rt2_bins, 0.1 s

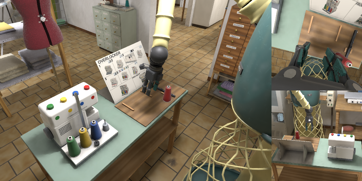R 576 -101 175, 16 -7 -98, -42 -91 -1, 52. Camera 402 705 794, 24 -76 -61, -95 -30 0

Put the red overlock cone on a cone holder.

0 117 113 127 128 128 128 136
